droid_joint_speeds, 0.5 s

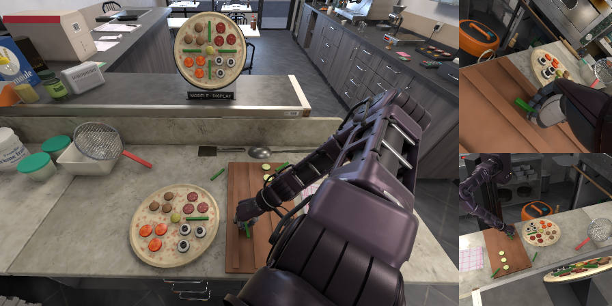R joints -5 97 -57 120 12 2 40, 255 -313 25, 0 0 -100, 67 74 0, 6, tips 12 30 104, 20 48 105, 5 49 105, -8 34 53, -17 33 48. Torso joints 855. Base. Head -48 44. Camera 104 -65 629, 48 -53 -70, -75 -67 0

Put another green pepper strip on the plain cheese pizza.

[-0.05, 0.20, 0.14, 0.21, 0.07, -0.05, 0.08, 1.00, 0.000, 0.000, 0.000, 0.000, 0.000, 0.000, 0.000, 0.000, 0.000, 0.000, 0.000, -0.004, -0.001, 0.000, -0.004, 0.000, 0.000, 0.000, 0.000, 0.00, 0.00]
